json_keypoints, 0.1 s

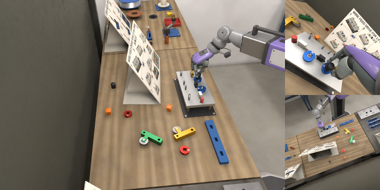R 403 -511 111, 0 0 -100, 99 -14 0, 0, tips 0 34 122, 29 57 122, 7 34 79, -8 29 74, -17 31 63. Base. Camera 843 373 834, -12 -74 -67, -98 21 -5
{"arm": {"points": [402.7, -511.2, 231.1, 392.9, -509.6, 111.0, 412.8, -512.3, 111.1], "thumb": [0.1, 33.8, 122.0], "index": [29.0, 57.3, 121.7], "middle": [7.1, 33.8, 78.7], "ring": [-8.2, 29.5, 74.0], "little": [-16.7, 31.3, 63.3]}, "base": [0.0, 0.0, 0.000]}

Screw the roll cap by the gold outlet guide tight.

{"arm": {"points": [402.8, -511.1, 231.1, 393.1, -509.6, 111.1, 412.9, -512.3, 111.1], "thumb": [10.1, 41.1, 121.2], "index": [24.0, 50.3, 119.7], "middle": [6.1, 33.8, 80.7], "ring": [-8.2, 30.2, 74.3], "little": [-16.7, 31.5, 63.4]}, "base": [0.2, 0.2, 0.000]}
